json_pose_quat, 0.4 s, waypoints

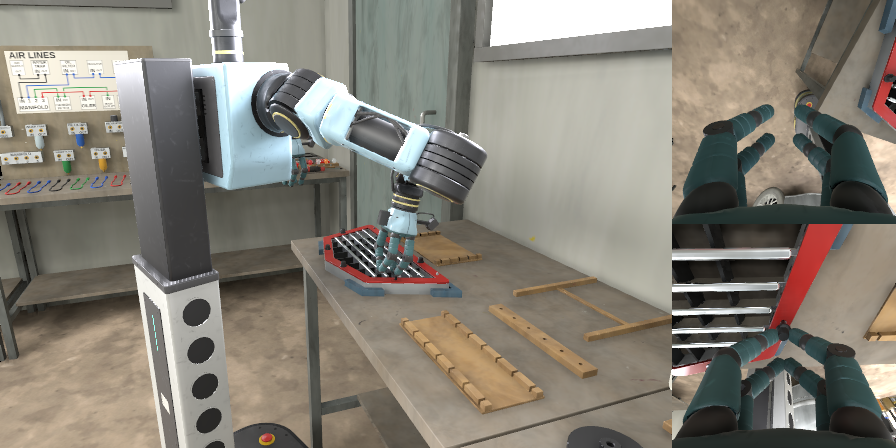R 291 -227 65, -26 6 -96, -34 -94 3, 7, tips 18 -12 131, 19 11 132, -19 6 130, -19 -6 130. L 398 322 163, 0 0 -100, 0 -100 0, 20, tips 19 18 131, 19 -18 131, -19 -18 131, -19 18 131. Base. Camera -404 -937 467, 59 76 -29, 79 -62 -2
{"right": {"position": [0.291, -0.227, 0.065], "rotation": [0.009, -0.976, 0.175, 0.133], "gripper": 0.007, "thumb": [0.018, -0.012, 0.131], "index": [0.019, 0.011, 0.132], "middle": [-0.019, 0.006, 0.130], "ring": [-0.019, -0.006, 0.130]}, "left": {"position": [0.398, 0.322, 0.163], "rotation": [0.001, 1.000, 0.000, -0.001], "gripper": 0.020, "thumb": [0.019, 0.018, 0.131], "index": [0.019, -0.018, 0.131], "middle": [-0.019, -0.018, 0.131], "ring": [-0.019, 0.018, 0.131]}, "base": [0.000, 0.000, 0.000]}

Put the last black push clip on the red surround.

{"right": {"position": [0.289, -0.227, 0.061], "rotation": [0.009, -0.976, 0.175, 0.132], "gripper": 0.000, "thumb": [0.018, -0.005, 0.129], "index": [0.018, 0.000, 0.127], "middle": [-0.019, 0.000, 0.127], "ring": [-0.019, 0.001, 0.127]}, "left": {"thumb": [0.018, 0.019, 0.131], "index": [0.019, -0.019, 0.131], "ring": [-0.019, 0.019, 0.131]}}
